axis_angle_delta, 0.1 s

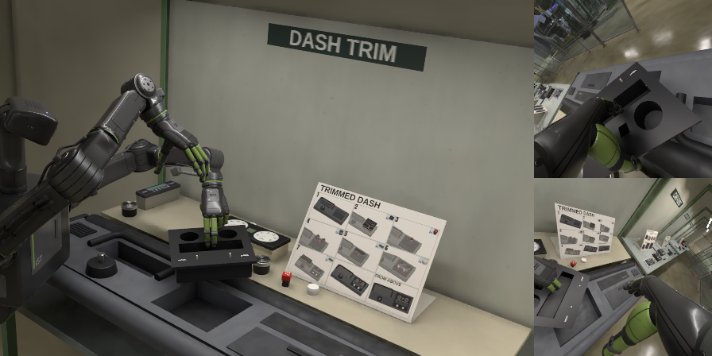R 422 70 384, 0 0 -100, 100 0 0, 96, tips 15 -12 123, 21 106 124, 4 106 125, -13 107 122, -28 104 102. L 454 293 124, 3 10 -99, -32 94 8, 81, tips 16 1 124, 24 -95 125, 6 -95 125, -10 -43 56, -22 -42 51. Base. Camera 782 -1330 887, -10 94 -33, 99 13 8

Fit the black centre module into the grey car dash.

right position: -0.1 0.0 0.0; rotation: 0.72 -0.69 0.02 0.1
left position: 1.2 -2.5 0.3; rotation: -0.07 -0.09 -0.99 9.6; gripper: 6.6; thumb: 0.2 -4.0 -0.3; index: -0.1 2.2 0.0; middle: 0.0 1.9 -0.2; ring: 0.0 0.1 0.0; little: 0.0 0.0 0.0
base: 0.0 0.0 0.0
